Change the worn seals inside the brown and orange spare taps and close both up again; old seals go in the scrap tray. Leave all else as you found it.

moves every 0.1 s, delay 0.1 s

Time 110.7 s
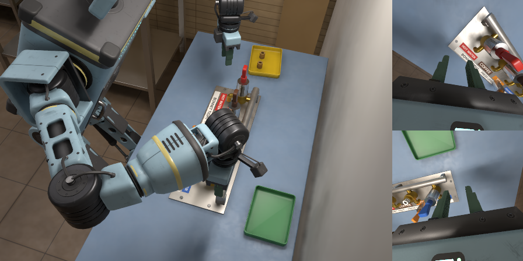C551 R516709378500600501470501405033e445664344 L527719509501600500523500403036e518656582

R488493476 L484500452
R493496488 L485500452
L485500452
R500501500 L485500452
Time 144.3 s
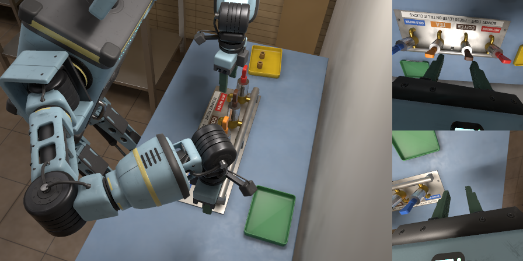C551 R509706365500600500470500405033e436664341 L524695455500600500544500590055e527653530

done
